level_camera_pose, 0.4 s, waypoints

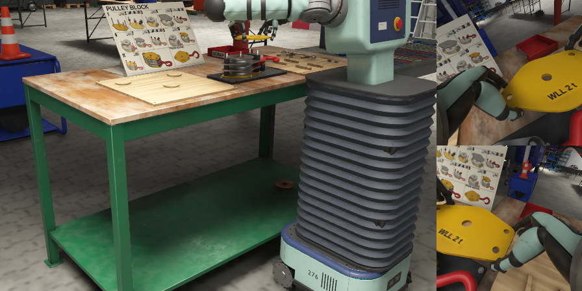R 207 266 2043, -42 83 -38, -67 1 74, 43, tips 11 1 105, 10 76 105, 5 37 54. L 92 263 1942, 30 92 27, 67 0 -74, 25, tips 10 -14 105, 11 -65 105, 5 -38 53. Base. Camera 1248, 0 35 94, 100 -1 0
R552566761458583462433501574043t500500500i500500500m500500500 L523566735530592527567500426025t500500500i500500500m500500500 B500500500

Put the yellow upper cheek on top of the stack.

R539567726458582461433500574028t505507501i502492501 L512566701530592527568499427010t504493499i501508499
